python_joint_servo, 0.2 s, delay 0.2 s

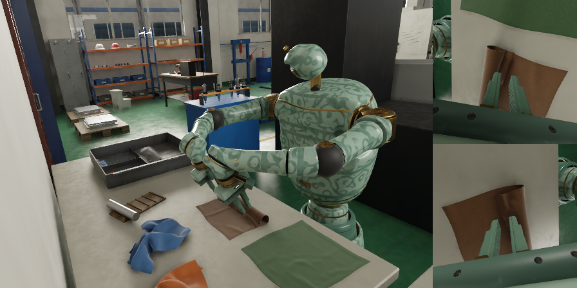R joints 102 14 -92 65 -117 127 98, 534 -81 71, -41 0 -91, -91 1 41, 16. L joints 100 13 -88 64 153 -132 11, 535 82 73, -41 0 -91, 91 -1 -41, 15. Torso joints 214. Base. Camera 1013 736 570, -48 -81 -32, -85 53 -7
right.servo_j([1.775, 0.240, -1.604, 1.131, -2.043, 2.222, 1.705])
right.gripper.move(0.016)
left.servo_j([1.744, 0.233, -1.541, 1.119, 2.675, -2.298, 0.187])
left.gripper.move(0.015)
torso.move(0.214)
base.move(0.000, 0.000, 0.000)

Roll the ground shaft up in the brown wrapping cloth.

right.servo_j([1.793, 0.269, -1.591, 1.186, -2.053, 2.212, 1.738])
left.servo_j([1.761, 0.262, -1.531, 1.177, 2.646, -2.278, 0.201])
